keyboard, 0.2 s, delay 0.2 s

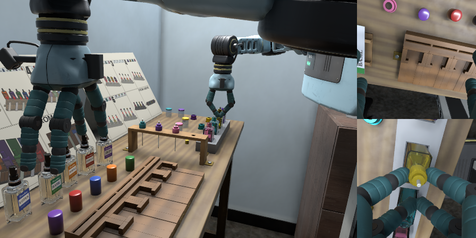R 148 215 876, 0 100 0, 99 0 -14, 13, tips 19 -13 131, 19 16 131, -19 5 130, -19 -6 130. L -146 137 350, 0 100 0, 13 0 99, 112, tips 19 66 131, 19 -66 131, -19 -66 131, -19 66 131. Base. Camera 301, 1 27 96, 100 -4 0

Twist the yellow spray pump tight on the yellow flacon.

R> a3 w2 e11 x13
